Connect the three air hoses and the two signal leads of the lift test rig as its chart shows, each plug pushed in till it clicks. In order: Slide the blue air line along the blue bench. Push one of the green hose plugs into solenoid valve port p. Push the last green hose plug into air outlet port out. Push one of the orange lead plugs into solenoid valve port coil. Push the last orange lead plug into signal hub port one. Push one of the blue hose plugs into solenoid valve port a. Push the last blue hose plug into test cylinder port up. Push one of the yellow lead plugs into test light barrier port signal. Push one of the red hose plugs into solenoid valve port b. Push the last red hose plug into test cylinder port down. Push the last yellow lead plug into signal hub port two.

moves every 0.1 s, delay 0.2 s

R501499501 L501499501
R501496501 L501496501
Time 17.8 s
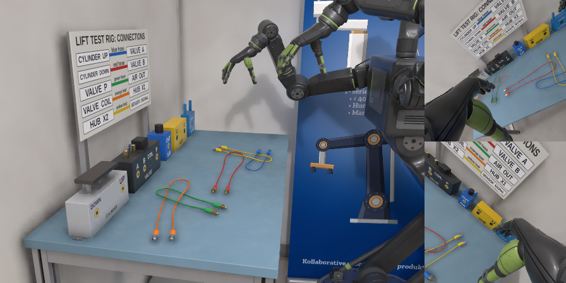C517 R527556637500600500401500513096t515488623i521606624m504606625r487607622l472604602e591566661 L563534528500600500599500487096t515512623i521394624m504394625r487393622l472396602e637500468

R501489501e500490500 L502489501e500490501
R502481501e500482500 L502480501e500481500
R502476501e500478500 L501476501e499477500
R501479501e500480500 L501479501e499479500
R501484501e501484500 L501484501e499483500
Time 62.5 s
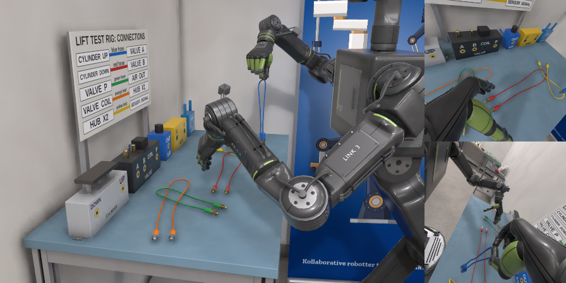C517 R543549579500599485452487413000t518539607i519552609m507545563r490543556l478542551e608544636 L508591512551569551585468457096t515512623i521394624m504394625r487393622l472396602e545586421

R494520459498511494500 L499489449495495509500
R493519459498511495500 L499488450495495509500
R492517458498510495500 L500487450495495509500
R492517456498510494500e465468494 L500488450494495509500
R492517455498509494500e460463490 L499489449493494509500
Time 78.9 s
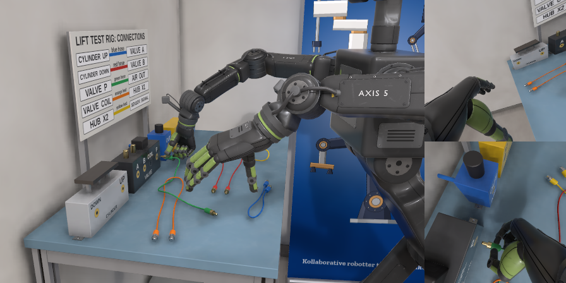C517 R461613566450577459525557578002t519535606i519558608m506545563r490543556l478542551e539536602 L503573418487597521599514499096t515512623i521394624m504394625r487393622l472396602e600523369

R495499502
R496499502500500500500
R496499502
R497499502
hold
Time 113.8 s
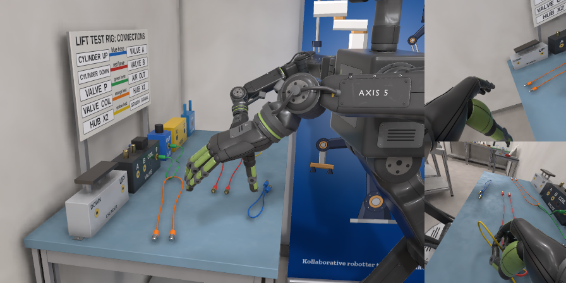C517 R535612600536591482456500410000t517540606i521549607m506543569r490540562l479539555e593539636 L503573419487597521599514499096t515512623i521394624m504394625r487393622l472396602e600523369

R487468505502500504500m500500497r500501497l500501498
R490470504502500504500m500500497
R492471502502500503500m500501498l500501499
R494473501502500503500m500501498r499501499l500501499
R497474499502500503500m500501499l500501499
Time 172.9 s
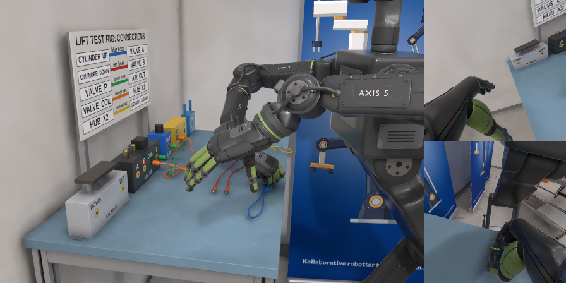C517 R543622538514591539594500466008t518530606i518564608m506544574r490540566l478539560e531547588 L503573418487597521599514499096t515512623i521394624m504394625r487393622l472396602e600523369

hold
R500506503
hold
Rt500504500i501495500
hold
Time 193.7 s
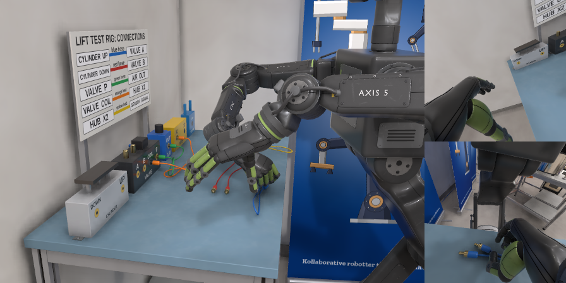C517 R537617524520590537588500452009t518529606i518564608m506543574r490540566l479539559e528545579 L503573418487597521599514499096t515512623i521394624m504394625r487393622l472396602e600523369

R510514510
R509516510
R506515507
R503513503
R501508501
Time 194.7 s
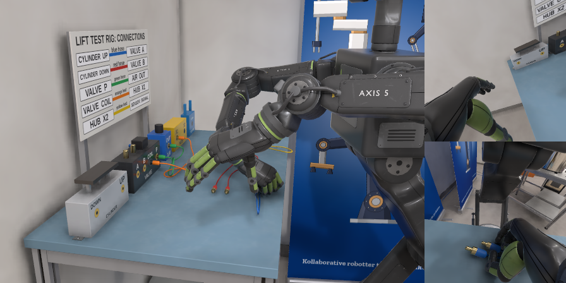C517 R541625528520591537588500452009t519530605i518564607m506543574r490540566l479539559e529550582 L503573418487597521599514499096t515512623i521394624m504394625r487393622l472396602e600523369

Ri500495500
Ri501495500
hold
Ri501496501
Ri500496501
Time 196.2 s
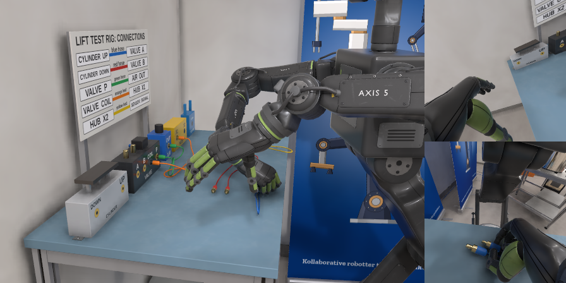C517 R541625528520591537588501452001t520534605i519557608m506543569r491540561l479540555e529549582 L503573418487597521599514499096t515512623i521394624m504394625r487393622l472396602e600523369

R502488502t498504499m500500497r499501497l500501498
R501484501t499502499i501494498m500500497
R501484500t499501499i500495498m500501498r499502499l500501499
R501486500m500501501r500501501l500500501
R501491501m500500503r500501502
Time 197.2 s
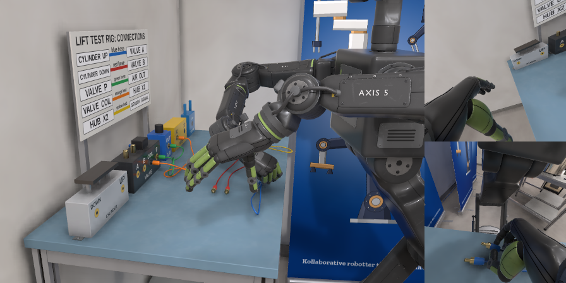C517 R541617528520591537588500452002t518533606i518557609m507544567r490542559l478541554e529545584 L503573418487597521599514499096t515512623i521394624m504394625r487393622l472396602e600523369

R501518501
R501516501
R501509501
hold
R501501501t499502499m500500501r500499501
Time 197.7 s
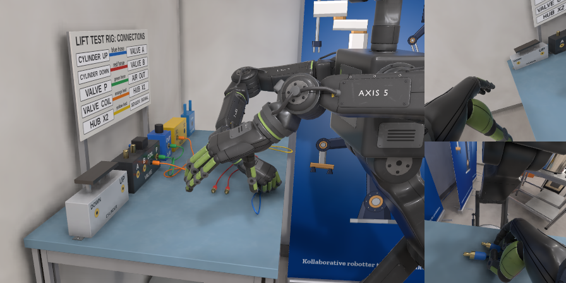C517 R541624528521590537588500452002t519533606i518557608m507544567r490542559l478541554e529550582 L503573418487597521599514499096t515512623i521394624m504394625r487393622l472396602e600523369

Ri501494498
Rt499503499m500501499r500500499l501500499
Ri501494497
Rt499502499i501497498m500500501r500501500l501499500
Rt499499500i500502499m500501503r500498503l501499504
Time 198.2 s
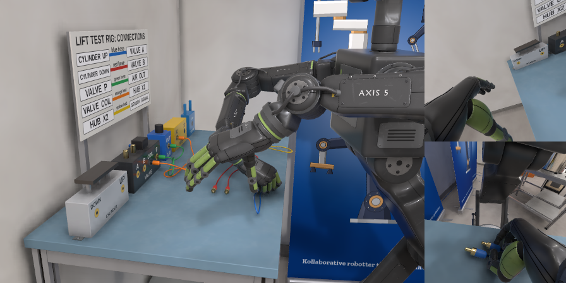C517 R541624528520591537588500452002t519533606i518557609m507544567r490541559l478541554e529550582 L503573418487597521599514499096t515512623i521394624m504394625r487393622l472396602e600523369

Rt499497500i499506499m500499507r500499507l500499504
Ri499506499
Rt499497501i499506500l500500502
Ri499503500m500500502l500500502
R501501502t498497502i500501501
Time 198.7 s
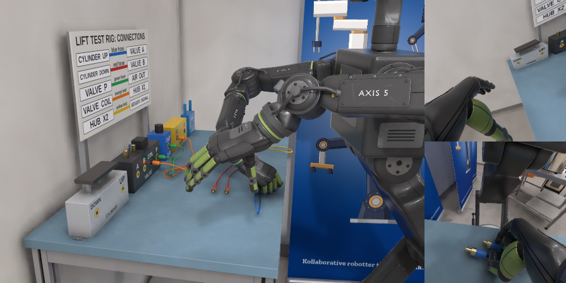C517 R541625528520591537588500452006t519532605i518563607m507543573r490540565l478540557e529550582 L503573418487597521599514499096t515512623i521394624m504394625r487393622l472396602e600523369

R501503502i500499500
R501504503t498497502l500499501
R501505503
hold
Rt498497502l501500500
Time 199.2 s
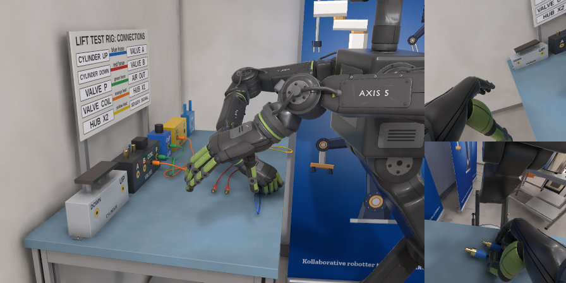C517 R541625528520591537588500452008t518531606i518564607m507543574r490541566l478539560e529550582 L503573418487597521599514499096t515512623i521394624m504394625r487393622l472396602e600523369

Rt499500501i500499500
Rt499503499i500497499m500500498r500500498l501501498
Rt500505499i501495499m500500497r500500497l501500497
R501505503500500500500m500500497r500500497
R502504502m500500497r500500497l500500497
Rt499503500i500498500m500500497r500500497
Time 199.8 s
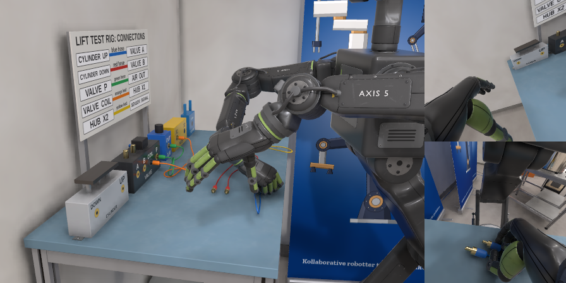C517 R541625528520591537588500452005t518533604i518561606m507543572r490541564l479539558e529550582 L503573418487597521599514499096t515512623i521394624m504394625r487393622l472396602e600523369

Rt499503500i500498500m500500497l500500498
Rt499504500i500497500m500500497r500500497l501501498
Rm500500497l501501498
Rm500500497r500501497l500501498
R502503502m500500497l500500498
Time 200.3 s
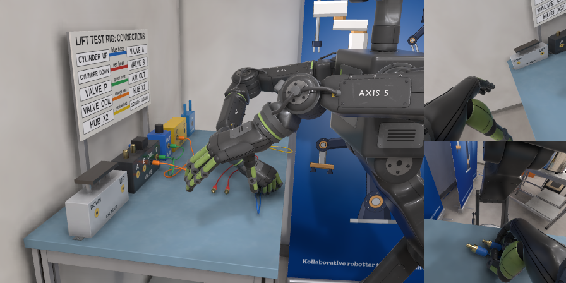C517 R541625528520591537588500453002t519535604i519559606m507544567r490540560l479540554e529550582 L503573418487597521599514499096t515512623i521394624m504394625r487393622l472396602e600523369

R502498502r500501498l500501498
R502493502i500497500m500501498
R502487502
R502484501r499501499l500501500
R502484501t500502500i500499500m500500501r499501500l500500501
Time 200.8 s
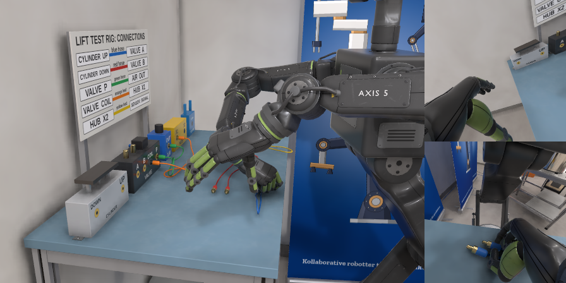C517 R541623529520591537588500452002t518535605i518560607m507544563r490541557l479541551e529548583 L503573418487597521599514499096t515512623i521394624m504394625r487393622l472396602e600523369

R501486501m500500503r500500502l500499502
R500491501
Rm500500503r500500502l501499502
hold
hold
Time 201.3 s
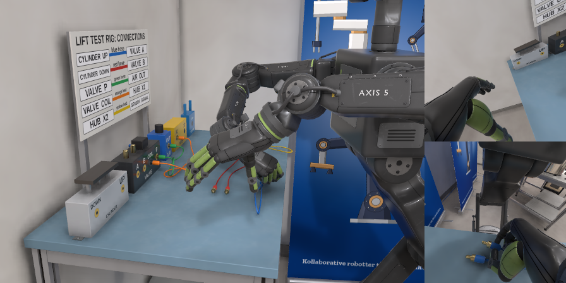C517 R542617529520591537588500452003t518535606i518560608m507544566r490542559l478541553e529545584 L503573418487597521599514499096t515512623i521394624m504394625r487393622l472396602e600523369

hold
hold
hold
hold
hold
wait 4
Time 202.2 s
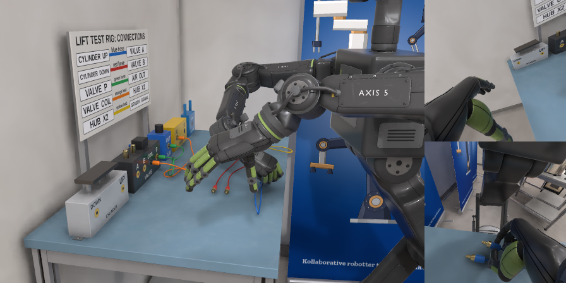C517 R542617529520591537588500452003t518535606i518560608m507544567r490542559l479540554e529545584 L503573418487597521599514499096t515512623i521394624m504394625r487393622l472396602e600523369

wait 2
R501499501500499500500t501504498i501495498r500499501l500500501
R497495501500496501500t501508496i502492496r500499500l500500499
R492491500500493502500t501509495i502491495m500500498r500501498l500501498
R487485499501489503500m500500497r500501497
R484481499501485504500t501509496i501492496l500501498
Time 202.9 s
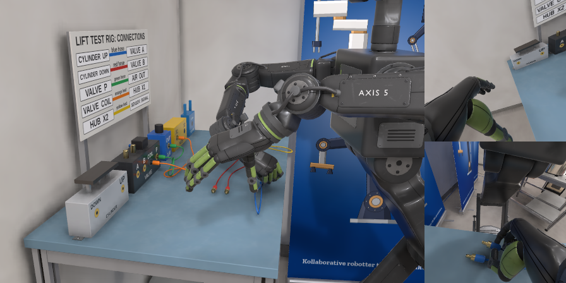C517 R541617529519591538589500455002t518535606i519559607m507544567r490541560l479540554e529545583 L503573418487597521599514499096t515512623i521394624m504394625r487393622l472396602e600523369

R481480499501483504500m500501498r500501498
R479482498501482504500
R476485499501482505500
R475489500501482505500
R474493500500482505500
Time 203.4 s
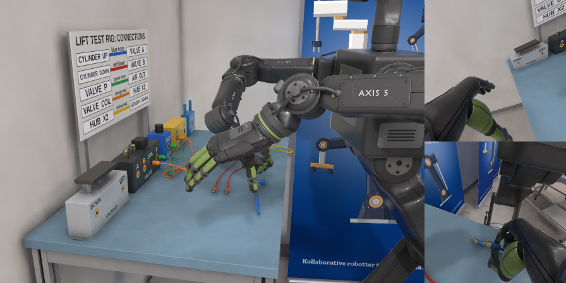C517 R529607528500591542598508483001t518536606i519559607m507545564r490543556l478542551e526537573 L503573418487597521599514499096t515512623i521394624m504394625r487393622l472396602e600523369

R473497499500482504500t501510495i501491496m500500499
R472498499499482504500t501509495i501492496
R472499499499482505500
R472499499499482505500
R473499499499482504500t501510495i502491495
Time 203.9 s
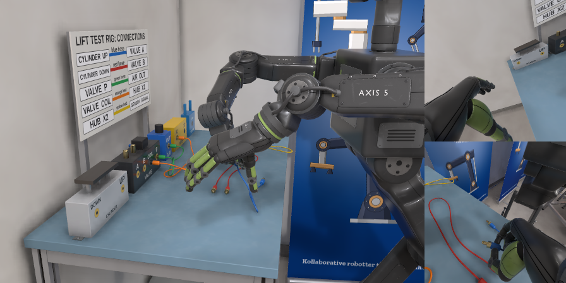C517 R513605527479590538597516516001t518536606i518559607m507545563r490543556l478542551e525534565 L503573418487597521599514499096t515512623i521394624m504394625r487393622l472396602e600523369

R472499499498482504500t501509496i502492496l500500499
R471499499498482505500t501510495i502491495
R471499500498482505500t501509495i501492496
R471499499497482504500
R471499499497482504500t501511494i501490495
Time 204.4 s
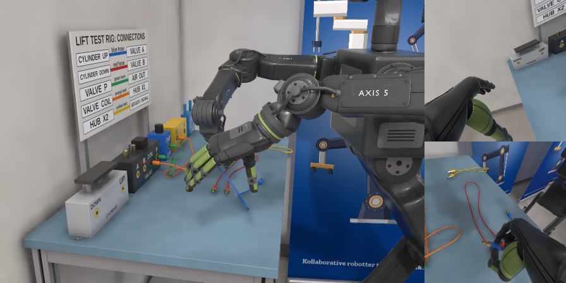C517 R498605526463589527587523544001t518536606i519559607m507545563r490543556l478542551e524533561 L503573418487597521599514499096t515512623i521394624m504394625r487393622l472396602e600523369

R471499499497482504500t502510495i502491496
R472501499497482503500
R473502499496482503500t501509496i501492496
R474505500496482503500t501511494i501490495
R474507500496482503500t501513493i502488494
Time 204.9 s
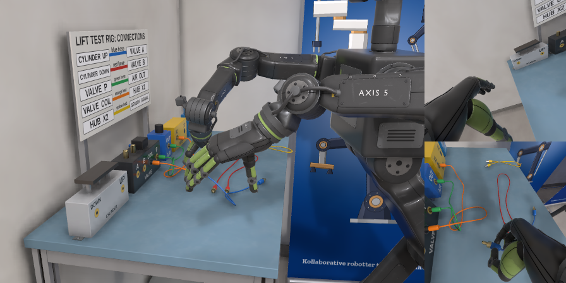C517 R480605524451587506564531570001t518536606i519559608m507545563r490543556l478542550e525532561 L503573418487597521599514499096t515512623i521394624m504394625r487393622l472396602e600523369

R475510500496482502500t502515491i503487492
R474511500496482502500t502517490i503485491
R471511502496484502500t503518488i504483489
R469509504496486502500t503519488
R471507505497489501500
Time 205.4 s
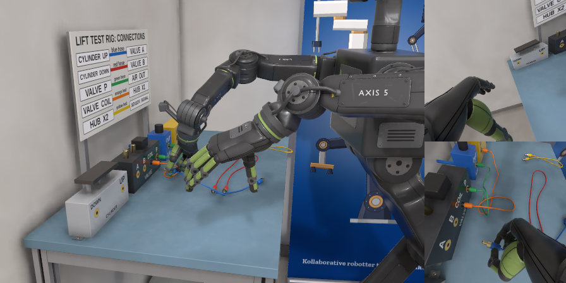C517 R465611523450585483537539585001t518536606i519559608m507545563r490543556l478542550e524535563 L503573418487597521599514499096t515512623i521394624m504394625r487393622l472396602e600523369

R478504505498493501500
R488502503499497501500
Rt502517490i503484490
Rt501513493i502488493m500500499r500501499l500501500
Rt501508496i502492496
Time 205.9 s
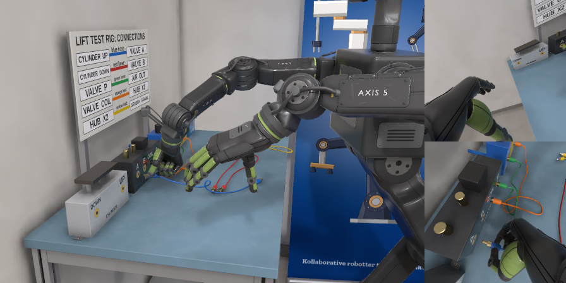C517 R453614524452583473524542587001t518536606i518559608m507545563r490543556l478542550e524539561 L503573418487597521599514499096t515512623i521394624m504394625r487393622l472396602e600523369

hold
hold
R501498501m500500501r499499500
hold
hold
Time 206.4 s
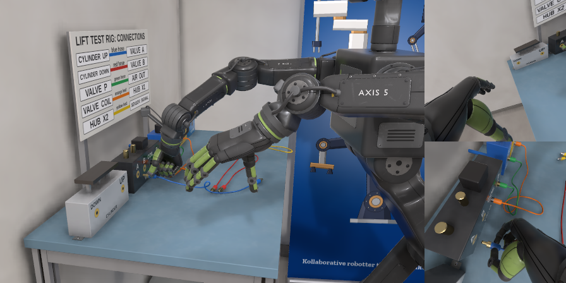C517 R454614524451583473524542587001t518536606i520559608m507545562r490544555l478542550e524539561 L503573418487597521599514499096t515512623i521394624m504394625r487393622l472396602e600523369

hold
hold
R499498501500500499500
R496498502499501498500
R495499502499501497500
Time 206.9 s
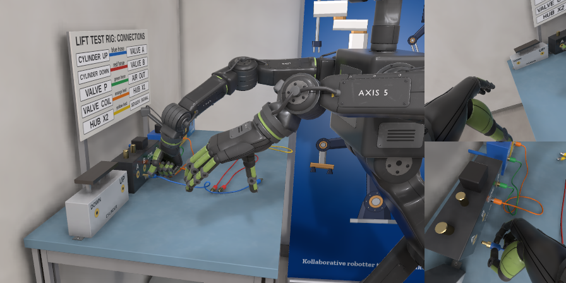C517 R453614524452583473524542587001t518536606i520559608m507545563r489543556l478542550e524539561 L503573418487597521599514499096t515512623i521394624m504394625r487393622l472396602e600523369

R495500502
R495499502
R495498502
R496498502
R497499502
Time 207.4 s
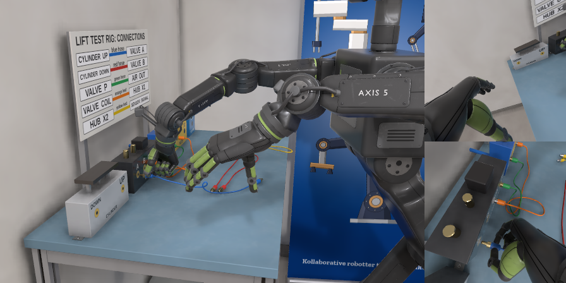C517 R450614525454585473526542587001t518536606i520559608m507545563r489543556l478542550e524541558 L503573418487597521599514499096t515512623i521394624m504394625r487393622l472396602e600523369

hold
hold
hold
hold
Rt502511494i501490495l501499500
